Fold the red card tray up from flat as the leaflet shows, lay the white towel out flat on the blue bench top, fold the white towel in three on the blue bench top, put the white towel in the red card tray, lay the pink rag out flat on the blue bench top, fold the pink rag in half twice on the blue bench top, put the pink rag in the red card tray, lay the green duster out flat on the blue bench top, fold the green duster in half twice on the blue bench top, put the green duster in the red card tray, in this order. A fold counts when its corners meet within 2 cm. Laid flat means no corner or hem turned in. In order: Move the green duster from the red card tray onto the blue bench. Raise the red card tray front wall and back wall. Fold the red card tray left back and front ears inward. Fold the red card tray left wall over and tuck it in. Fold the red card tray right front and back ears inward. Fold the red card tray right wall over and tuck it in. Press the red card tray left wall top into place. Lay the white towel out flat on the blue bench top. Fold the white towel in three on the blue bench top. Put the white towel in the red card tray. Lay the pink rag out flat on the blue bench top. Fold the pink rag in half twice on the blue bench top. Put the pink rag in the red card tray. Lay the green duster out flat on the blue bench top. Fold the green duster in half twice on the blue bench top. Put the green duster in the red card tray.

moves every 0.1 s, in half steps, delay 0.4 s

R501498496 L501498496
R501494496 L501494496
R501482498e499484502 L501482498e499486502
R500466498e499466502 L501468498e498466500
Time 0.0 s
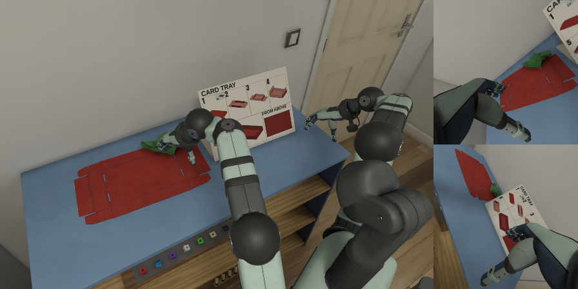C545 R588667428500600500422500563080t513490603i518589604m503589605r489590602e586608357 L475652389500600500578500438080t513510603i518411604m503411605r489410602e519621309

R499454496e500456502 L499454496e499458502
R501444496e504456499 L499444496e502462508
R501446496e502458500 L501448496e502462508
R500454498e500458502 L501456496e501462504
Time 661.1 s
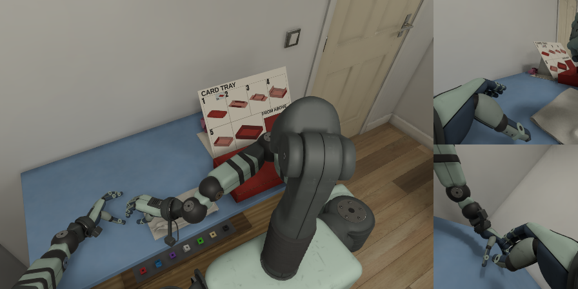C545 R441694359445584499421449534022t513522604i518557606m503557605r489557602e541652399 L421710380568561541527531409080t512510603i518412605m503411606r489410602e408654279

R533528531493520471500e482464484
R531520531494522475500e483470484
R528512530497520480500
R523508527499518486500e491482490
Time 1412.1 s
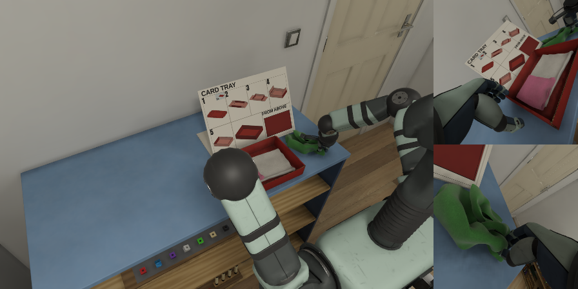C545 R611723464500600500550500586000t514537601i517549605m503550604r490546602e637628419 L514691404513598518508517402052t512494604i518428605m503428606r489428602e508596324

R494462500i500489496m500496498
R494456500504494499500r500499500
R494448500509488496500t500511495
R494444500511486495500m501495498
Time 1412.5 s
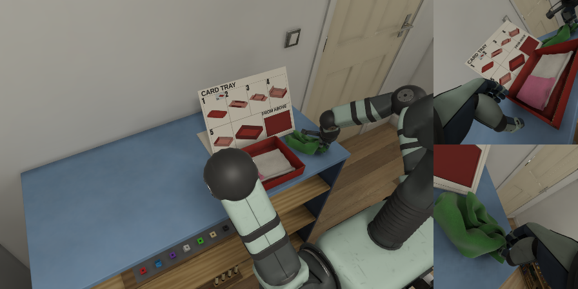C545 R611716464500600500550500586000t514538602i517549605m503550605r490545602e638624417 L514691404513598518508517402052t512494604i518428605m503428606r489428602e508596324

R494442500511484495500
R494440500511484495500e501464473
R494440500509486496500
R492440502509486496500
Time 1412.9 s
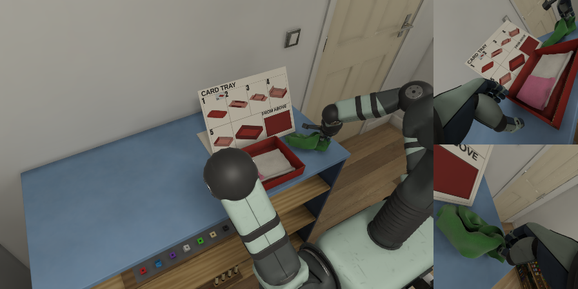C545 R609706465502600506544494590000t515538602i518549605m503550605r490545602e640618413 L514691404513598518508517402052t512494604i518428605m503428606r489428602e508596324

R490442502511484495500
R490444500516480496500
R489444499520474499500
R491444496520472499500
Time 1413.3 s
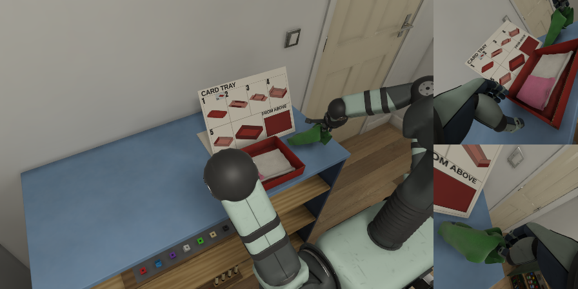C545 R608693465505599514533486593000t515538602i518549605m504549605r490544602e642611407 L513691404513598518508517402052t512494604i518428605m503428606r489428602e508596324

R491444496520472499500e545494482
R491444496520472499500
R491444496520472499500
R491446496522472499500
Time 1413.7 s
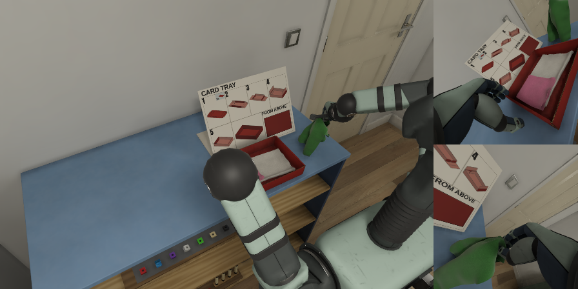C545 R605680466503596528515472595000t515538602i518549605m504549605r490544602e648606401 L513691404513598518508517402052t512494604i518428605m503428606r489428602e508596324

R491446496520472499500
R491446496519472501500e568536493
R491446496518472506500e577558503
R493448496518472508500e575568504
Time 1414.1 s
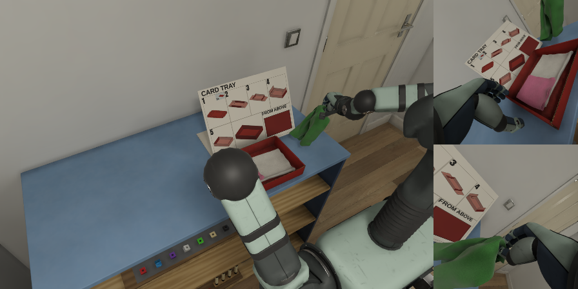C545 R603668466496590543495457590000t515538602i518549605m504549605r490544602e660606397 L514691404513598518508517402052t512494604i518428605m503428606r489428602e508596324

R492448494518472508500e569572503
R491448490518472506500e559574504
R489448490518470506500
R489450490518472508500e539572500
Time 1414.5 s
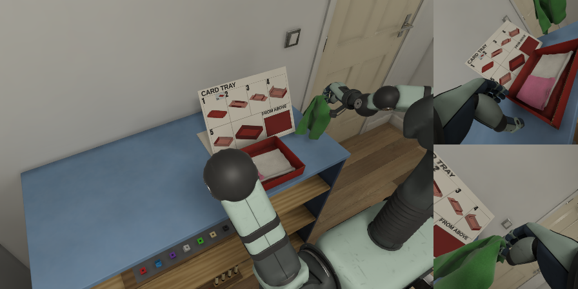C545 R600656466483583553478445580000t515538602i518549605m504549605r490544602e676616396 L514691404513598518508517402052t512494604i518428605m503428606r489428602e508596324

R494454491518474508500
R499472494511484503500
R499488494504494501500
R497496495
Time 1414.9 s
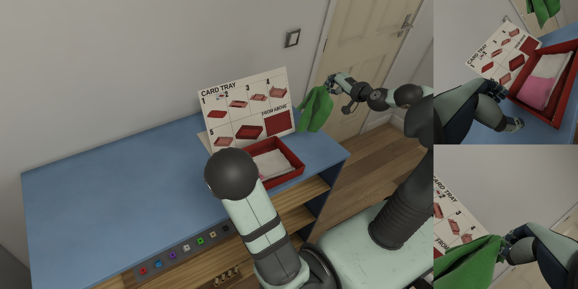C545 R598645465467574558465433566000t515538602i518549605m504549605r490544602e687632396 L514691404513598518508517402052t512494604i518428605m503428606r489428602e508596324

hold
hold
hold
hold
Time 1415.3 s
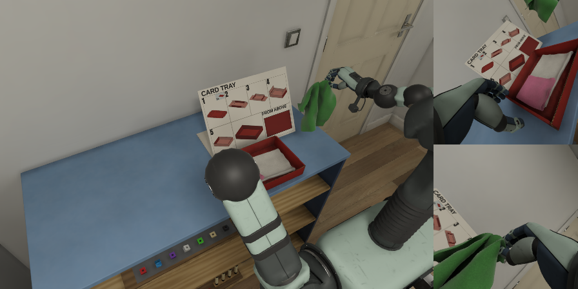C545 R597641465462571559462429560000t515538602i518549605m504549605r490544602e689637395 L514691404513598518508517402052t512494604i518428605m503428606r489428602e508596324

hold
hold
hold
hold
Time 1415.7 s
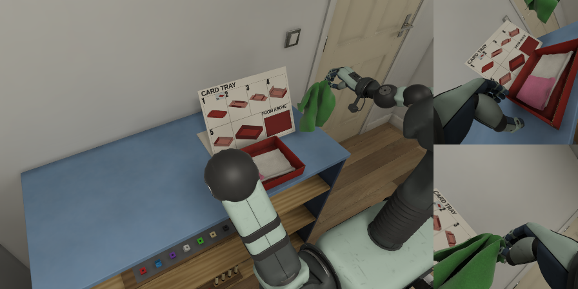C545 R597641465462571559462429560000t515538602i518549605m504549605r490544602e689637395 L514691404513598518508517402052t512494604i518428605m503428606r489428602e508596324

hold
hold
hold
hold
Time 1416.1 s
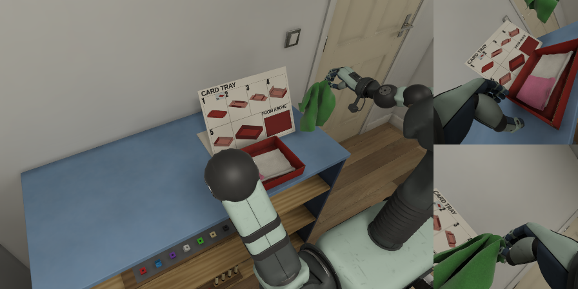C545 R597641465462571559462429560000t515538602i518549605m504549605r490544602e689637395 L514691404513598518508517402052t512494604i518428605m503428606r489428602e508596324

hold
hold
hold
hold
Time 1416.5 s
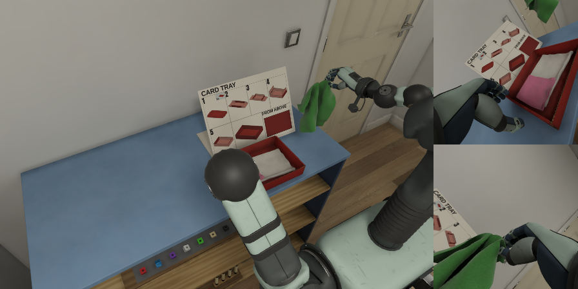C545 R597641465462571559462429560000t515538602i518549605m504549605r490544602e689637395 L514691404513598518508517402052t512494604i518428605m503428606r489428602e508596324

hold
B499504500
B497514500
B494527500
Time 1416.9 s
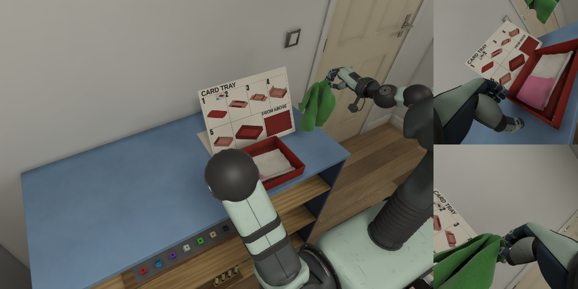C545 R597641465462571559462429560000t515538602i518549605m504549605r490544602e689637395 L514691404513598518508517402052t512494604i518428605m503428606r489428602e508596324

B492539501
B490548502
B488555502
B487560501
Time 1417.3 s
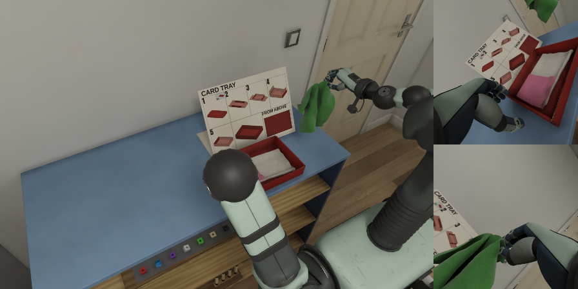C545 R594642462461571559462429560000t515538602i518549605m504549605r490544602e684636391 L510691401512598518508517402052t512494604i518428605m503428606r489428602e503596320

B487561501
B488560501
B488556501
B490548501
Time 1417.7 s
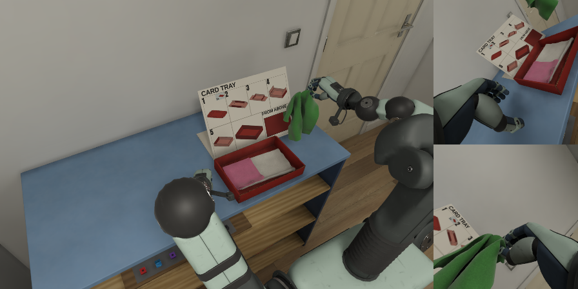C545 R573641445461571559461429559000t515538602i518549605m504549605r490544602e666636376 L490691384513597518509517402052t512494604i518428605m503428606r489428602e485596304

B491540501
B494529501
R509502504 B496517501
hold
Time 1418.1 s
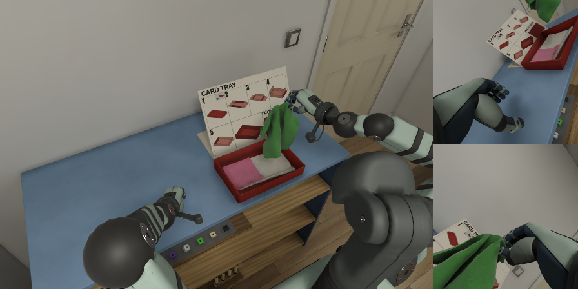C545 R553641428461571559461429559000t515538602i518549605m504549605r490544602e647637360 L470691367513597518509517402052t512494604i518428605m503428606r489428602e466596288

hold
hold
hold
hold
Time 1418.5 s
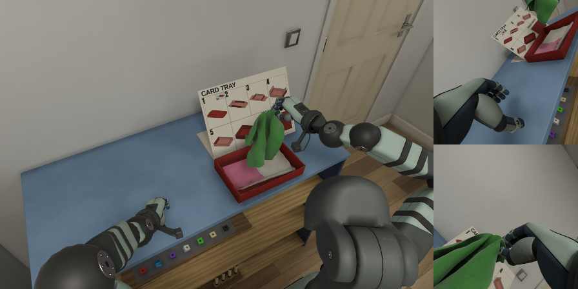C545 R546641423461571559461429559000t515538602i518549605m504549605r490544602e640637355 L463691361513597518509517402052t512494604i518428605m503428606r489428602e460596282

R494496491502500500500
hold
hold
hold
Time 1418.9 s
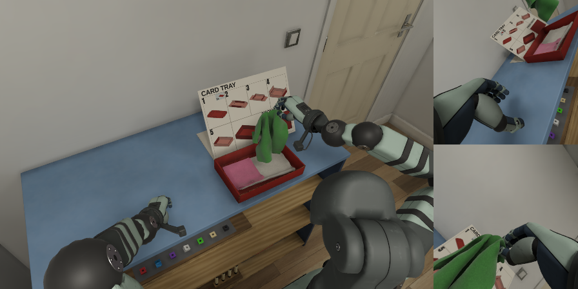C545 R548641424461571559461429559000t515538602i518549605m504549605r490544602e640637355 L465691362513598518509517402052t512494604i518428605m503428606r489428602e460596282

R501498498
hold
hold
hold
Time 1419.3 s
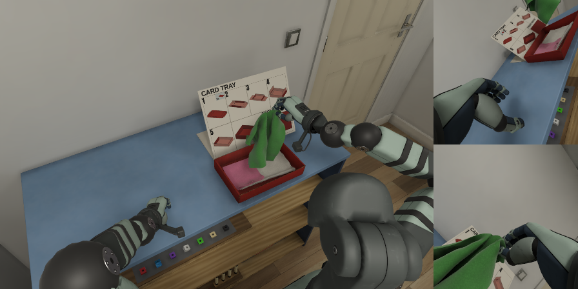C545 R547641424461571559461429559000t515538602i518549605m504549605r490544602e640637355 L465691362513598518509517402052t512494604i518428605m503428606r489428602e460596282

hold
hold
hold
hold
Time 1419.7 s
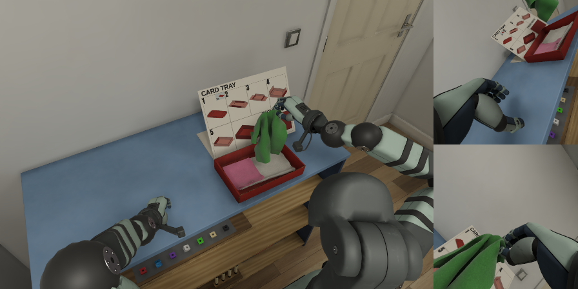C545 R547641423461570559461429559000t515538602i518549605m504549605r490544602e640637355 L465691362513598518509517402052t512494604i518428605m503428606r489428602e460596282

hold
hold
hold
hold
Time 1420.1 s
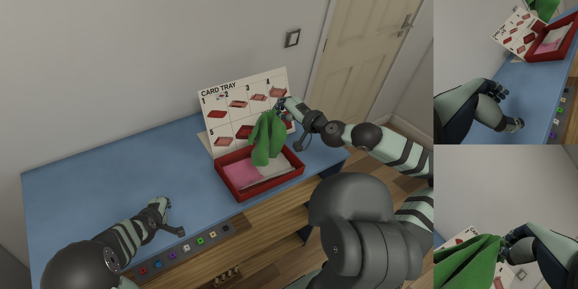C545 R547641424461571559461429559000t515538602i518549605m504549605r490544602e640637355 L465691362513598518509517402052t512494604i518428605m503428606r489428602e460596282

hold
hold
hold
hold
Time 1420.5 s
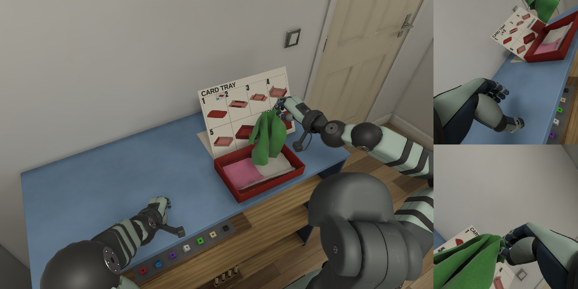C545 R547641423461570559461429559000t515538602i518549605m504549605r490544602e640637355 L465691362513598518509517402052t512494604i518428605m503428606r489428602e460596282

hold
hold
hold
hold
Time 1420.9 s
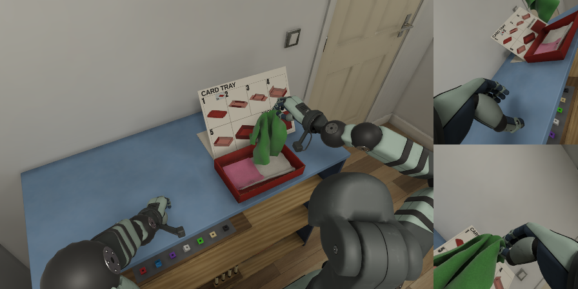C545 R547641423461571559461429559000t515538602i518549605m504549605r490544602e640637355 L465691362513598518509517402052t512494604i518428605m503428606r489428602e460596282

hold
hold
hold
hold
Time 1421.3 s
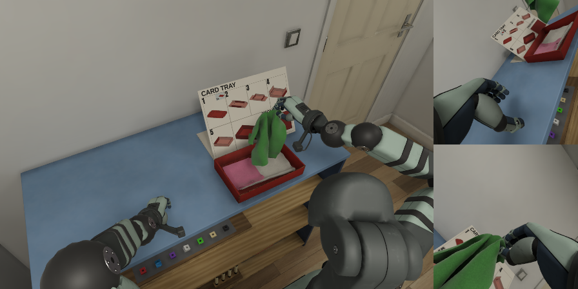C545 R547641423461571559461429559000t515538602i518549605m504549605r490544602e640637355 L465691362513598518509517402052t512494604i518428605m503428606r489428602e460596282

hold
hold
hold
R488496495500496500500 L498498517501502487500t501499500
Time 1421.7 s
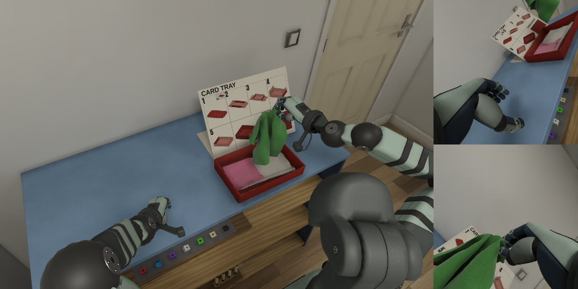C545 R547641423461571559461429559000t515538602i518549605m504549605r490544602e640637355 L465691362513598518509517402052t512494604i518428605m503428606r489428602e460596282

R478494493500492500500 L499498535502504475500r500501500
R472494495500490500500e488496511 L494502543500504469500i500501500m500501500
R471494493500490500500 L490502542500504469500t500499500
R473494490500490500500 L493502539502504468500t500495500i500503500m500502500r500501500
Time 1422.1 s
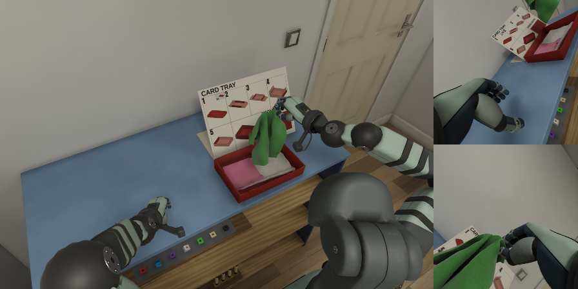C545 R547641423460570559461429559000t515538602i518549605m504549605r490544602e640636355 L465691363516597518509517402052t512494604i518428605m503428606r489428602e458597283

R475494490502490500500 L497502536502504468500t500499500i500501500r500501500
R475494490502490500500 L497502538501504471500t500495500i500503500m500502500
R475494492500490500500 L499502537501504471500t500501500i500501500m500501500r500501500
R476494494500490500500 L503502528502502468500i499500500
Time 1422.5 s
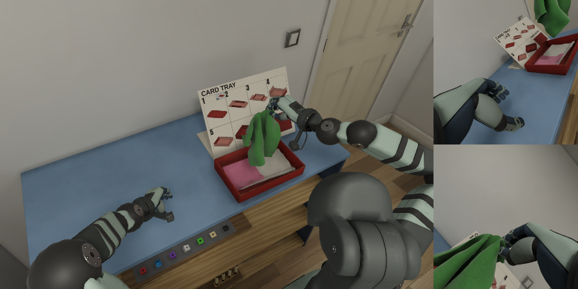C545 R540640422456571555456429556000t515538602i518549605m504549605r490544602e638635357 L464691373539590518510515402050t513492604i518430605m503429606r489428602e448606287

R473496492500490500500 L507502519502498467500t500501500i500499500r500501500
R473494490500490502500 L508500515502498467500
R475494490500490502500 L509500512502498467500r500501500
R475496492500490500500 L509502512502496467500
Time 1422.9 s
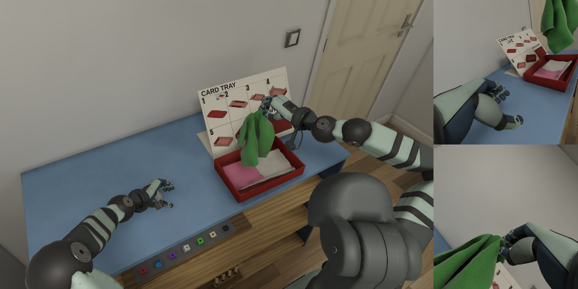C545 R535639421452571552452429552000t515538602i518549605m504549605r490544602e635632358 L465692381559579517510513401046t513490605i518431605m503431606r489429602e440617292

R474496494500490500500 L510502514502496468500t500499500m500501500r500501500
R474496494500490500500 L510502516500498469500i500501500
R474496494500490500500 L510502516500498467500
R474494494500490500500 L510502516502498467500
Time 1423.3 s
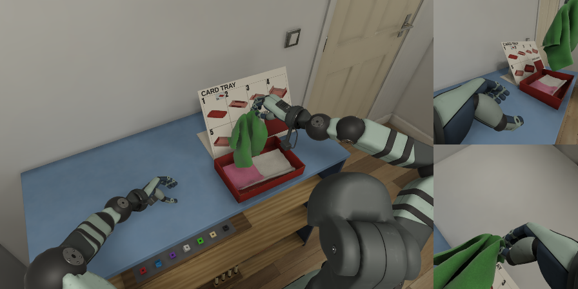C545 R529638420448570548449429548000t515538602i518549605m504549605r490544602e633630359 L468692385577561519515511402047t513491604i518431605m503431606r489430602e435628294

R478494493500492500500 L512502514502496467500r500501500
R486496493 L513502511500496467500i500501500
L513502511502498467500
L513504511502498467500t500499500
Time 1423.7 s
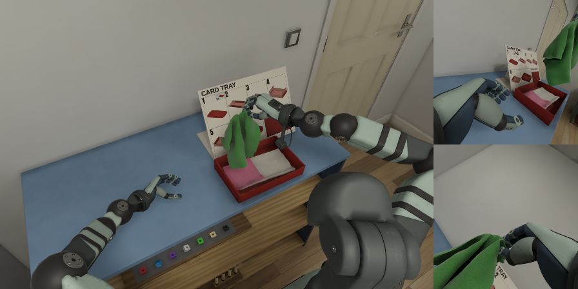C545 R523638419445571544445429544000t515538602i518549605m504549605r490544602e629628361 L470692389589540520519507402046t513490605i518431605m503432606r489431602e431639296

L511504512501496471500
L508502506499498482500
L502500500500500494500
L501498498
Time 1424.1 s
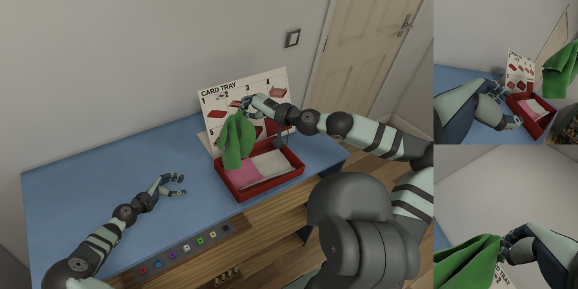C545 R521638419444571543444429543000t515538602i518549605m504549605r490544602e628627362 L473692392596516522522502402045t513490604i518432605m503432606r489432602e430651299

hold
hold
hold
L500500498
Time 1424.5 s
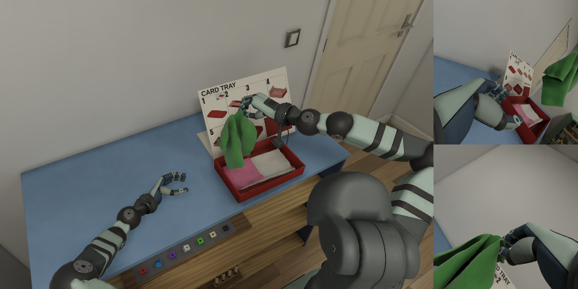C545 R521638419444571543444429543000t515538602i518549605m504549605r490544602e628627362 L474692394597508523523500403044t513489604i518432605m503432606r489432602e431655300

hold
hold
hold
hold
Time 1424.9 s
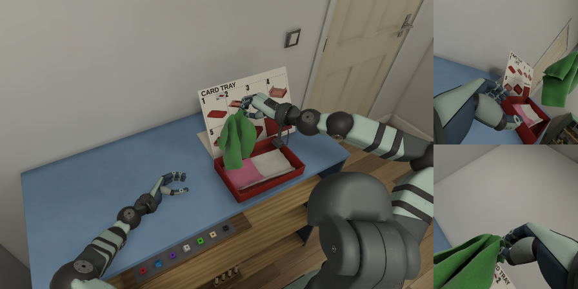C545 R521637419444571543444429543000t515538602i518549605m504549605r490544602e628627362 L474692394597508523523500403044t513489604i518432605m503432606r489432602e431655300

hold
hold
hold
hold
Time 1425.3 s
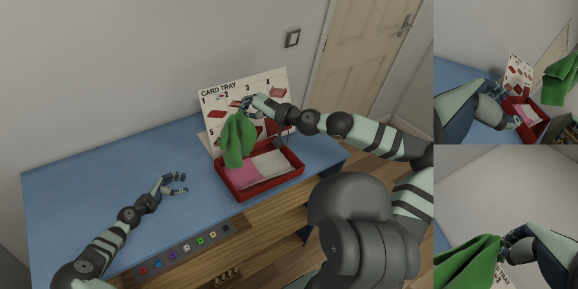C545 R521637419444571543444429543000t515538602i518549605m504549605r490544602e628627362 L474692394597508523523500403044t513489604i518432605m503432606r489432602e431655300

hold
hold
hold
hold
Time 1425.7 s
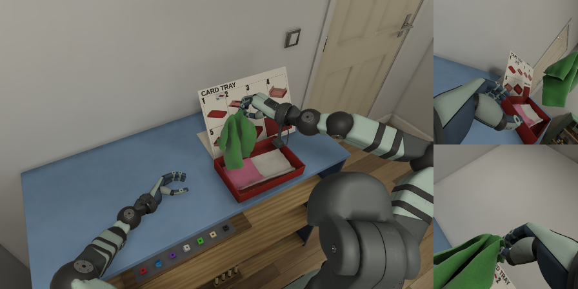C545 R521637419444571543444429543000t515538602i518549605m504549605r490544602e628627362 L474692394597508523523500403044t513489604i518432605m503432606r489432602e431655300

hold
hold
hold
hold
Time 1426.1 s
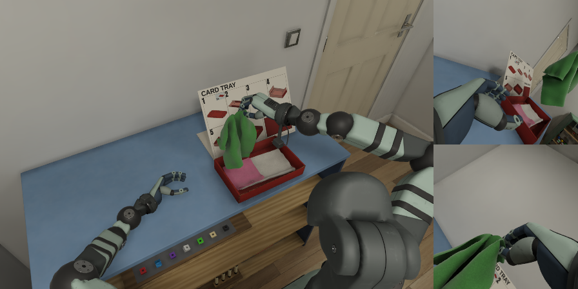C545 R521637419444571543444429543000t515538602i518549605m504549605r490544602e628627362 L474692394597508523523500403044t513489604i518432605m503432606r489432602e431655300

hold
hold
R500498500500488500500 L513500501502500491500i500501500m500501500r500501500
R500496502500478500500 L524502504504500483500i500501500
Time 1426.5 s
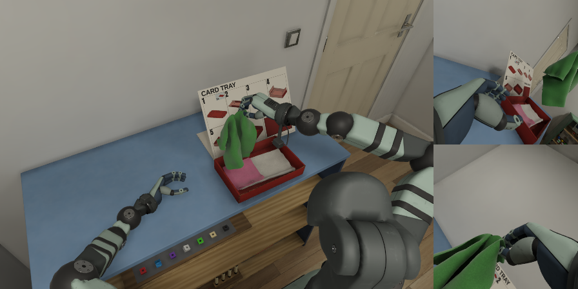C545 R521637419444571543444429543000t515538602i518549605m504549605r490544602e628627362 L474692394597508523523500403044t513489604i518432605m503432606r489432602e431655300

R501498506500474500500 L529504509505500480500t500495500i500503500m500502500
R500498506500474500500 L531504509505500480500t500499500i500501500r500501500
R497496505500474500500 L531504507505500480500t500496500i500502500m500502500
R497494503500474500500 L530504505505500480500t500501500i501500500m500501500r500501500
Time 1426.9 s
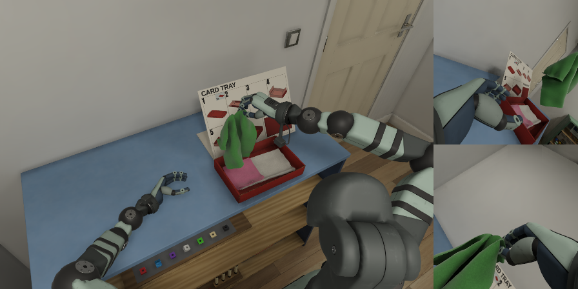C545 R521637419441571538441429539000t515538602i518549605m504549605r490544602e629629362 L476692394597502523523500403044t513489604i518433605m503432606r489432602e431659301

R497494503502474501500 L530504505505500480500i501500500
R497494505500474502500 L528502505503500481500t500501500i500501500r500501500
R497496505500474500500 L528502505503502481500i499500500
R497496505500474500500 L528500505505502480500t500499500i499501500m500501500r500501500
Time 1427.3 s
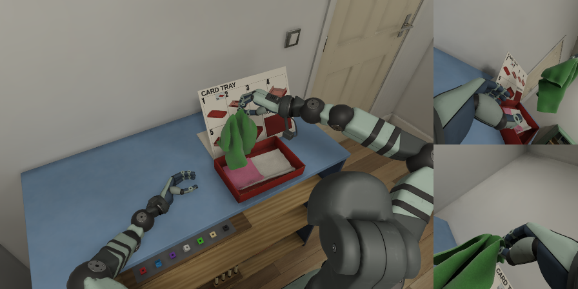C545 R520637420434571526434429526000t515538602i518549605m504549605r490544602e628630364 L483693397596487523523500403039t513486605i518434605m503434606r489433602e435667305

R497496503500474500500 L529502507506500482500
R497496503500476500500 L529502507505500480500r500501500
R497496505500476500500 L528504505505500480500
R497496505500474500500 L530504505505500480500m500501500r500501500
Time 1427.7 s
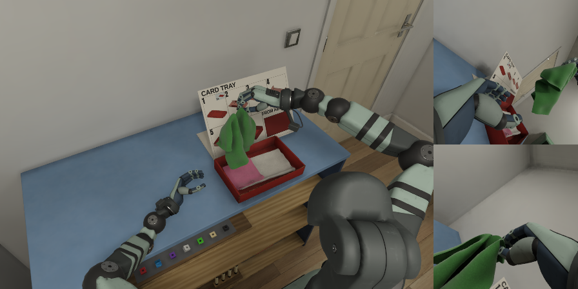C545 R519636422430570512431429512000t515538602i518549605m504549605r490544602e623631367 L489693399594472521522500402040t513487605i517435605m503434606r489434602e439676308

R497496503500474500500 L531502507503500481500t500499500i500501500
R498500499500504500500 L498500499500500500500
hold
hold
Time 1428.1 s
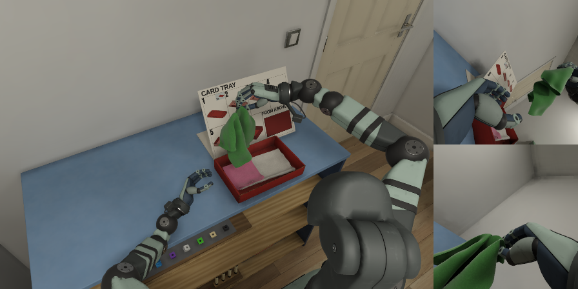C545 R519635423429571499430429499000t515538602i518549605m504549605r490544602e616631372 L495693400589459520522501402038t513486605i517435605m503435606r489435603e446684311

hold
hold
hold
R499498496
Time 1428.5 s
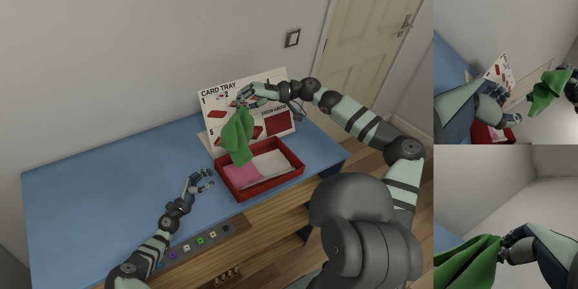C545 R519635423429570500430429500000t515538602i518549605m504549605r490544602e617631371 L495693401589459520522501402037t513486605i517436605m503436606r489435603e446684311

hold
hold
hold
hold
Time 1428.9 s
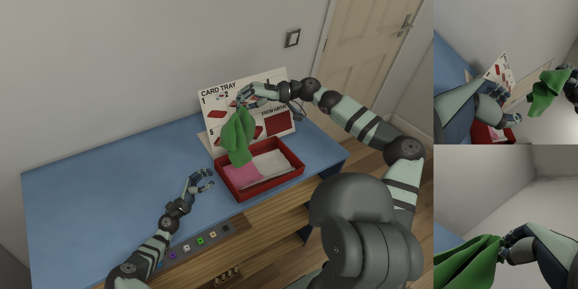C545 R519635423429570500430429500000t515538602i518549605m504549605r490544602e617631371 L495693401589459520522501402037t513486605i517436605m503436606r489435603e446685311

hold
R498500499
hold
hold
hold
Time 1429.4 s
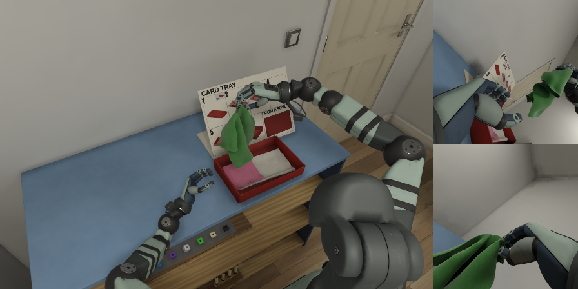C545 R519635423429570500430429500000t515538602i518549605m504549605r490544602e617631371 L495693401589459520522501402037t513486605i517436605m503436606r489435603e446685311

hold
hold
hold
L508496508499506502500i500499500
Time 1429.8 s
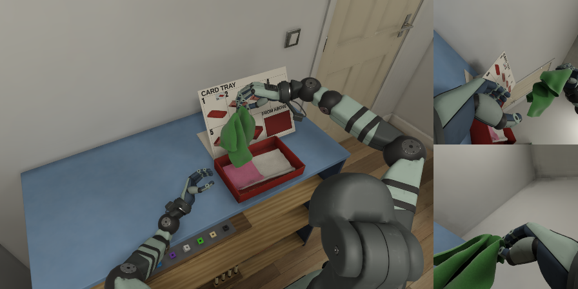C545 R519635423429570500430429500000t515538602i518549605m504549605r490544602e617631371 L495693401589459520522501402037t513486605i517436605m503436606r489435603e446685311

L519488518499512502500m500499500
L521480519499516502500
L523482517499516504500t500501500
L523482517499514504500
L524484515499514502500
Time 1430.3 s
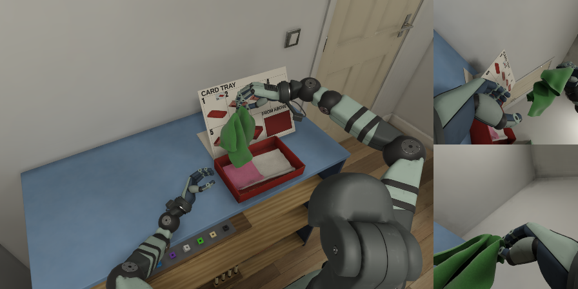C545 R519636423429571500429429500000t515538602i518549605m504549605r490544602e617631371 L497692403590460516517500402037t513486605i517436605m503436606r489435603e448684313

L527488510
L530490503
L531488499500500502500
L530488497
